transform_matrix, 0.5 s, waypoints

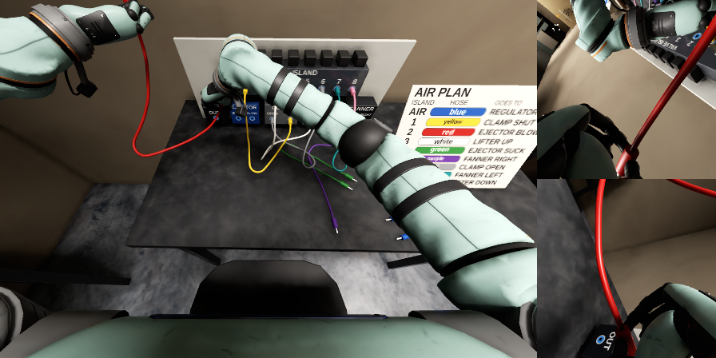R 579 143 179, 45 -8 -89, 12 99 -3, 3, tips 15 27 90, 15 48 92, 6 38 53. L 557 249 409, 100 4 4, -4 99 -10, 3, tips 14 -27 90, 16 -48 91, 6 -38 52. Base. Head 0 52. Camera 122 3 523, 53 0 -85, 0 -100 0
right matrix: -0.887 0.119 0.446 0.579 0.094 0.993 -0.076 0.143 -0.452 -0.025 -0.892 0.179; gripper: 0.003; thumb: 0.015 0.027 0.090; index: 0.015 0.048 0.092; middle: 0.006 0.038 0.053
left matrix: 0.045 -0.039 0.998 0.557 -0.100 0.994 0.043 0.249 -0.994 -0.101 0.041 0.409; gripper: 0.003; thumb: 0.014 -0.027 0.090; index: 0.016 -0.048 0.091; middle: 0.006 -0.038 0.052
base: 0.000 0.000 0.000
head: 0.001 0.908

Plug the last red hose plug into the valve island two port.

right matrix: -0.889 0.114 0.444 0.590 0.089 0.993 -0.078 0.079 -0.450 -0.030 -0.893 0.199; gripper: 0.000; thumb: 0.017 0.036 0.086; index: 0.017 0.039 0.086
left matrix: 0.050 -0.031 0.998 0.563 -0.102 0.994 0.036 0.179 -0.994 -0.103 0.046 0.437; gripper: 0.000; thumb: 0.016 -0.034 0.087; index: 0.017 -0.042 0.088; middle: 0.006 -0.038 0.053
